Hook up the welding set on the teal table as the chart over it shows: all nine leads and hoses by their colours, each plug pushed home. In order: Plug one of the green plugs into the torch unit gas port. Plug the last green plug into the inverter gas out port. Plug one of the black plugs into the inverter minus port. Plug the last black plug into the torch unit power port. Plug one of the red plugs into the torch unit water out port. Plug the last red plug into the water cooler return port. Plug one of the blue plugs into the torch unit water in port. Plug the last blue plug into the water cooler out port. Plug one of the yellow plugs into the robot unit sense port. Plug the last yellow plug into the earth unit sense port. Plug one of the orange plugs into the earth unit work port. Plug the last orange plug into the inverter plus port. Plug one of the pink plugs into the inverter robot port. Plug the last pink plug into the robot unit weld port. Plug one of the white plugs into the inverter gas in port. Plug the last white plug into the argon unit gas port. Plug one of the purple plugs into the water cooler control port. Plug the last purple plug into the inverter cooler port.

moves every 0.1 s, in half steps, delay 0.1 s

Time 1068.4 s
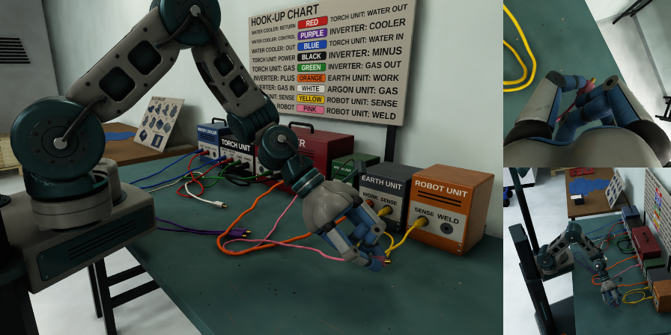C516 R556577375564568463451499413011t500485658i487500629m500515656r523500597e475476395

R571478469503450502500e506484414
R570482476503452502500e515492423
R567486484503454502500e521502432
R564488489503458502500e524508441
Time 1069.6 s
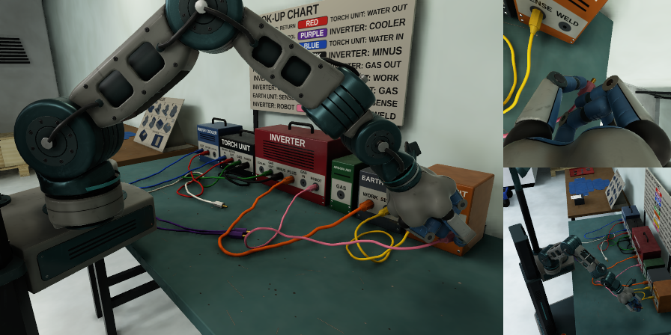C516 R590570385566572518527500404011t500486657i488500629m500516656r523500597e488480371

R519526564500462503500
R522536559500464503500
R527536545499468502500
R527534538499472502500
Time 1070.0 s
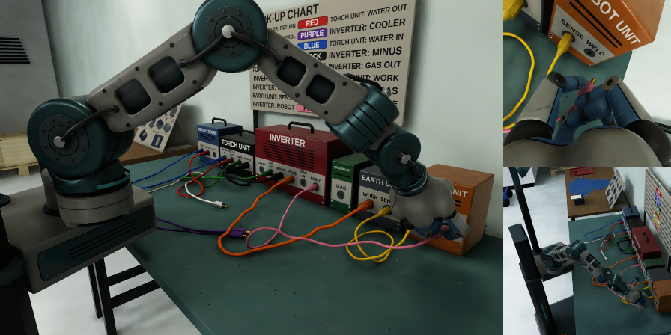C516 R593576398558574534551500414011t500486657i488500629m500516656r523500597e496486372

R523528526499482502500e532548500
R517522517500490500500
R507510507
hold
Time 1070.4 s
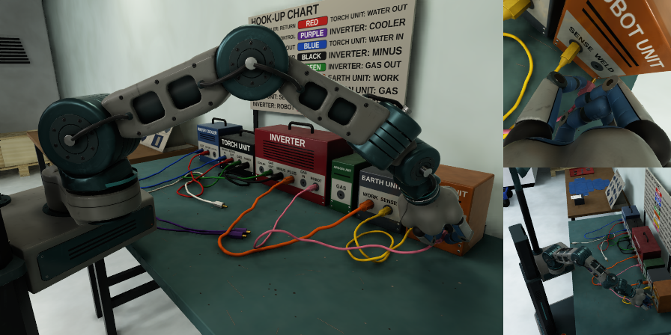C516 R598582404553575540561500421011t500486657i488500629m500516656r523500597e503496373

hold
hold
hold
R504500508498498503500
R509498516497496505500
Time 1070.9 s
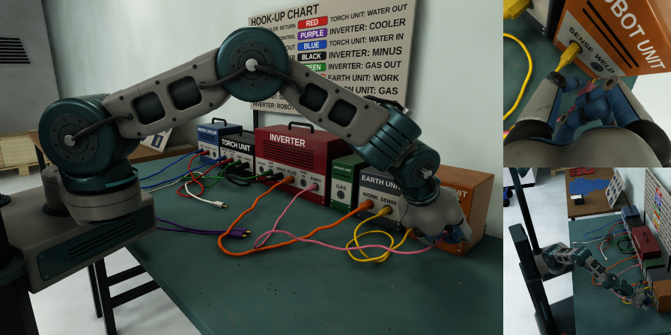C516 R598582404553574541561500421011t500486657i488500629m500516656r523500597e503496373

R509498518495494507500
R509504516497496505500
R509498511498498503500
R508498510
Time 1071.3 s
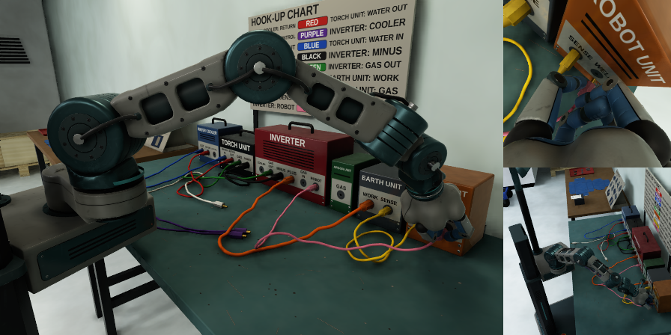C516 R599582407549578540563500423011t500486657i488500629m500516656r523500597e506498376

hold
hold
hold
hold
hold
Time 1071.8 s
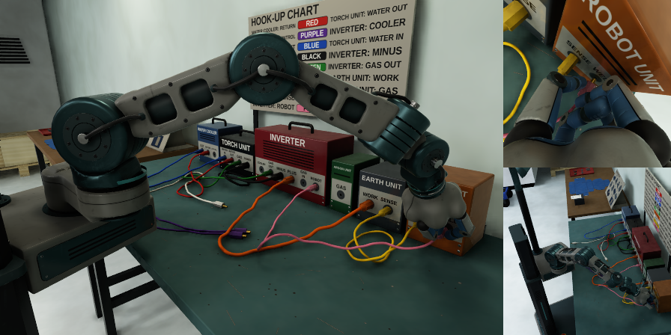C516 R600582408548578540563500423011t500486657i488500629m500516656r523500597e506498376

hold
R500498503
R505498506
R509498508
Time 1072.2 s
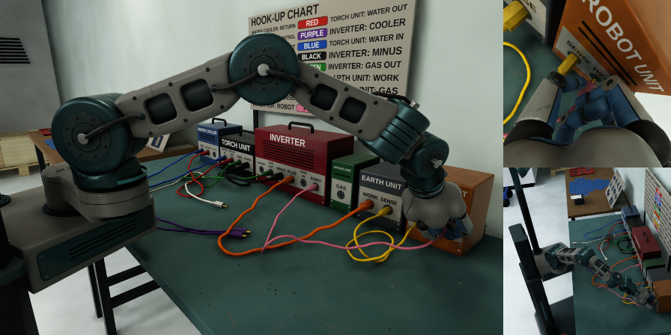C516 R600582408548578540563500423011t500486657i488500629m500516656r523500597e506498376

hold
hold
R503504507
hold
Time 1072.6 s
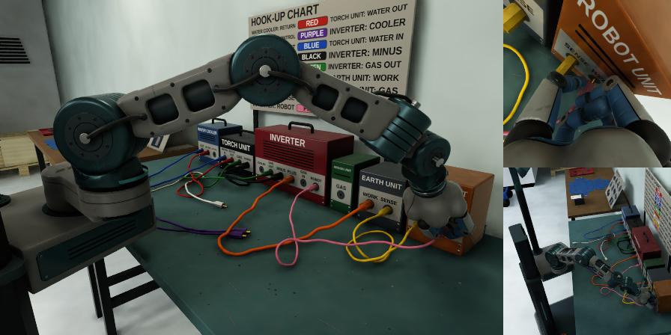C516 R601582409548578540563500423011t500486657i488500630m500516657r523500597e507498377

hold
R500500503
R498502499
R493504495
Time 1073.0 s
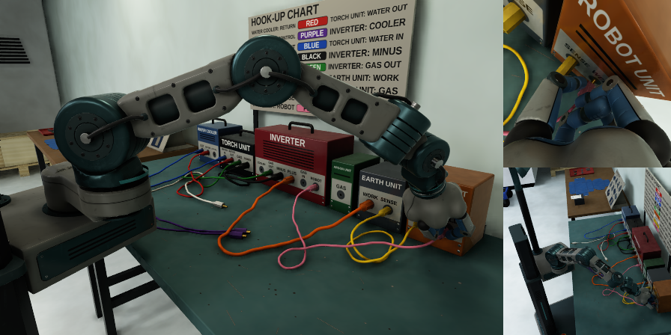C516 R601582409548578540563500423011t500486657i488500630m500517657r523500597e507499377

hold
hold
R501494498
hold
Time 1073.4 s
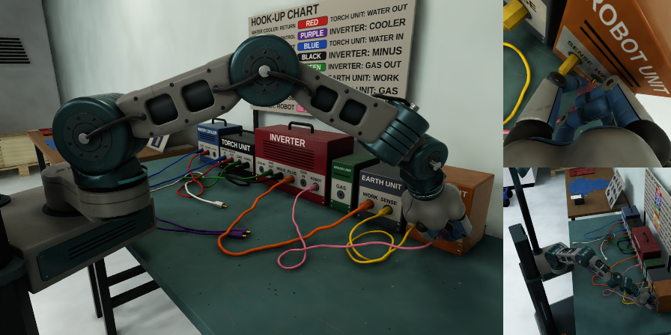C516 R600583408548578540563500423012t500486657i488500630m500517657r523500597e507498377

hold
hold
R499500502
R499500502
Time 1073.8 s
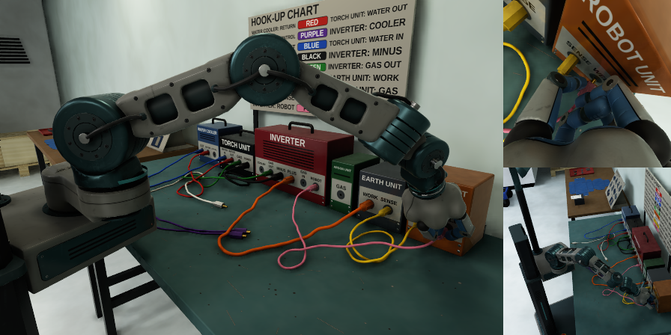C516 R600582408548578540564500423012t500486657i488500630m500517657r523500597e507498376

R502500504
R507500507
hold
R502500504
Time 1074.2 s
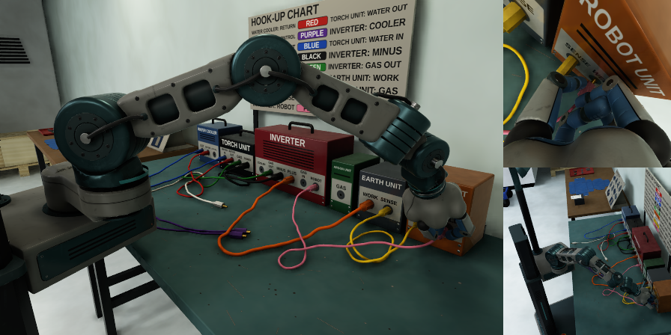C516 R601582409548578540563500423011t500487657i488500630m500517657r523500597e507498377

hold
R499504504
hold
R500504503
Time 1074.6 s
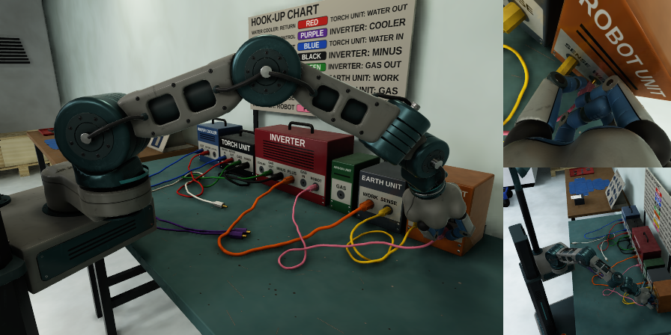C516 R601583409548578540563500423011t500487657i488500630m500517657r523500597e507498377

R500502503t500499501
R500500503
R500496503t500499501
R502496504t500503500
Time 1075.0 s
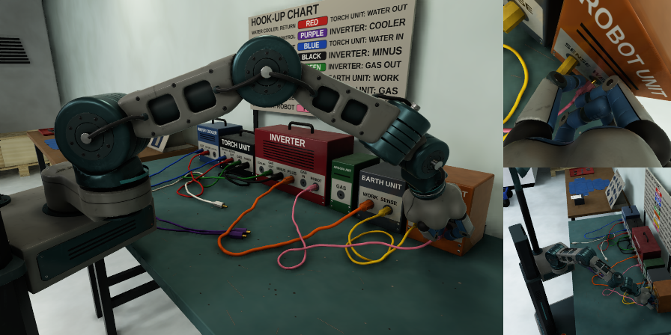C516 R601582409548578540563500423012t500482659i488500630m500514655r523500597e507499377

R503498507500498500500t500507498
R504500508t500512495
hold
Rt500505497
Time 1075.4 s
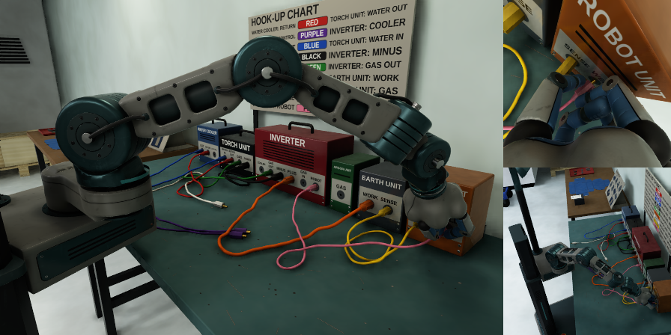C516 R601583409548578540564500423011t500483660i488500630m500514655r523500597e508499377

Rt500506495
R504498505t500507494
Rt500510493
Rt500513493
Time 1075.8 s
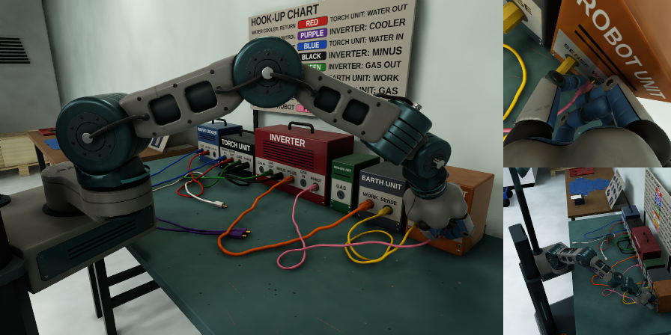C516 R602583409548578540564500423012t500483657i488500630m500514655r523500597e508499377

Rt500515494
hold
Rt500500502
R503492502t500499502
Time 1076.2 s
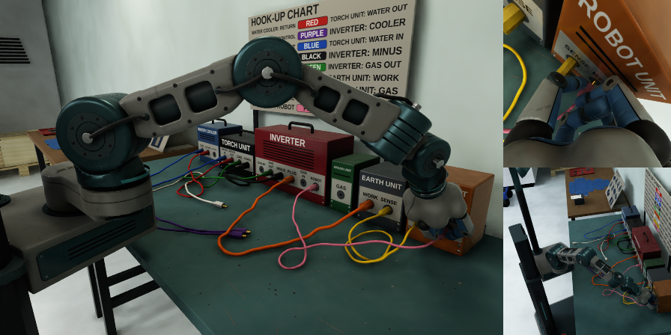C516 R601583409548578540564500423011t500487657i488500630m500517657r523500597e508499378

Rt500499502
Rt500503500
Rt500507497
Rt500511493
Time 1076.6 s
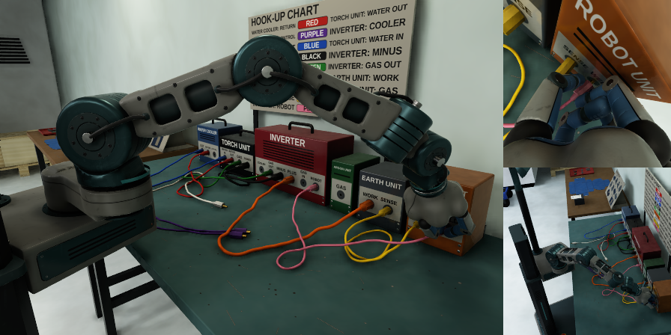C516 R602582409548578540564500423012t500482661i488500630m500513655r523500597e508499377

hold
R503496500
R501494498t500506497
R501494498t500508496
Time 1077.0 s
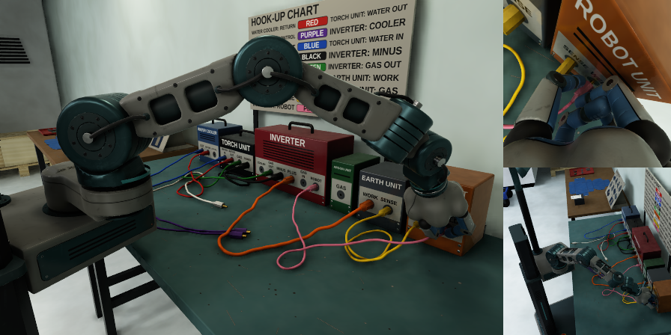C516 R602582409548578540564500423012t500483658i487500629m500514655r523500597e508499377

R501494498t500511495
Rt500514494
Rt500516493
Rt500516493m500490495
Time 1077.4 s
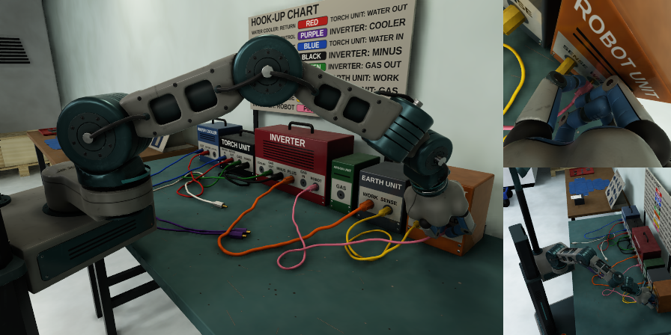C516 R602581409548578540564500423011t500485658i487500629m500515656r523500597e508498377

hold
hold
hold
R506498499
